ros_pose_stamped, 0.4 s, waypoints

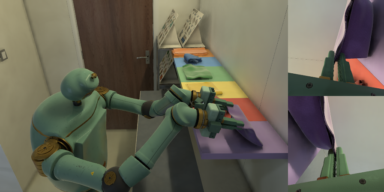R 744 -92 1320, 96 19 -19, 19 4 98, 4. L 724 24 1322, 98 11 -19, -19 -2 -98, 9. Base. Camera 574 -725 1767, -21 85 -49, 97 23 -3
right_pose: {position: {x: 0.7438, y: -0.0915, z: 1.3205}, orientation: {x: 0.491, y: 0.596, z: 0.489, w: 0.405}}
right_gripper: {position: 0.0041}
left_pose: {position: {x: 0.7242, y: 0.0245, z: 1.3217}, orientation: {x: -0.576, y: 0.514, z: -0.423, w: 0.474}}
left_gripper: {position: 0.0094}
base: {forward: 0.0000, left: 0.0000, turn_left: 0.000}

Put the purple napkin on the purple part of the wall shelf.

right_pose: {position: {x: 0.7215, y: -0.0950, z: 1.3028}, orientation: {x: 0.511, y: 0.619, z: 0.460, w: 0.379}}
right_gripper: {position: 0.0038}
left_pose: {position: {x: 0.7006, y: 0.0210, z: 1.3053}, orientation: {x: -0.599, y: 0.533, z: -0.396, w: 0.448}}
left_gripper: {position: 0.0071}
base: {forward: 0.0002, left: -0.0002, turn_left: 0.000}
